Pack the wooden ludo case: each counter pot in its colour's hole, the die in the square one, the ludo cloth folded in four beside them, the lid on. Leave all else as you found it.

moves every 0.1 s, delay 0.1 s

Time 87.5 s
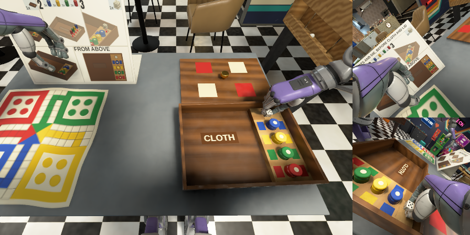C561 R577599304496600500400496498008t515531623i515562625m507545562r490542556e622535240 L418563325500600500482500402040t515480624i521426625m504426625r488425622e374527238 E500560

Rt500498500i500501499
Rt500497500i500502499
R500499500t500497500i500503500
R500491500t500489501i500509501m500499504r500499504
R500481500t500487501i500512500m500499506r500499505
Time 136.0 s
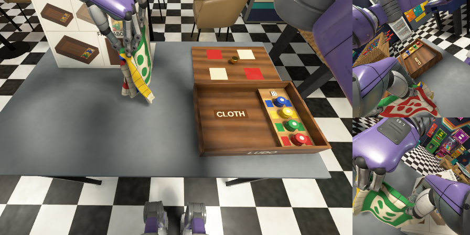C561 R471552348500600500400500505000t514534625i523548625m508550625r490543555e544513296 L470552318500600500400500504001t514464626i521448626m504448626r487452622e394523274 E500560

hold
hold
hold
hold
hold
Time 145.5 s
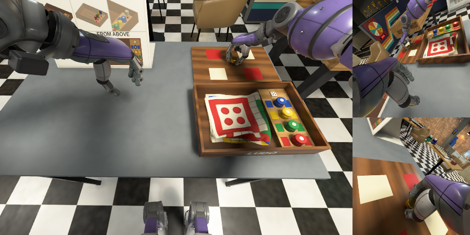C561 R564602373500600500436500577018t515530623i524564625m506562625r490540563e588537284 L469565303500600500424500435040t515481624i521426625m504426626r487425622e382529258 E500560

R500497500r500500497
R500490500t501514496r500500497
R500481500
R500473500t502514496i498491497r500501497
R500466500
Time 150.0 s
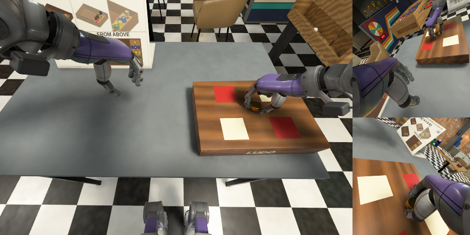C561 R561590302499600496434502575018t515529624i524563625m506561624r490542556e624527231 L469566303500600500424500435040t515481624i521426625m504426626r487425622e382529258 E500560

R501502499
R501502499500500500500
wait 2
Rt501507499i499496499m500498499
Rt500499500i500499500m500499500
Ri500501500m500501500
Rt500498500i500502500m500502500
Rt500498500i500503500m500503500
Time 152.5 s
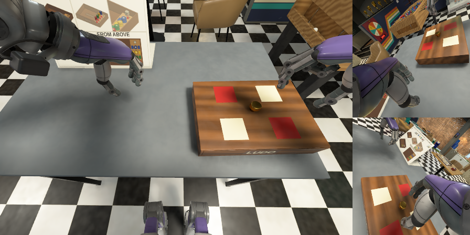C561 R567558291499600497434501575060t515509624i524584626m506584625r490540566e625526216 L469566303500600500424500435040t515481624i521426625m504426626r487425622e382529258 E500560

hold
hold
hold
hold
hold
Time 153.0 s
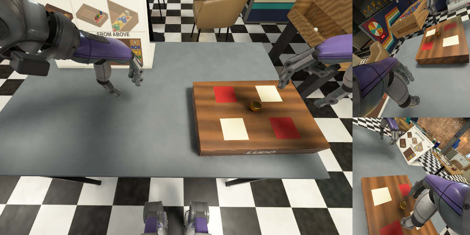C561 R567558291499600497434502575060t515509624i524584626m506584625r490540566e625526216 L469566303500600500424500435040t515481624i521426625m504426626r487425622e382529258 E500560

hold
hold
hold
hold
hold
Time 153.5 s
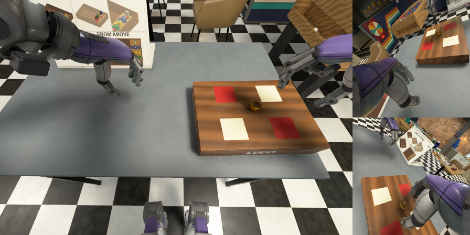C561 R567558291499600497434502575060t515509624i524584626m506584625r490540566e625526216 L469566303500600500424500435040t515481624i521426625m504426626r487425622e382529258 E500560

done
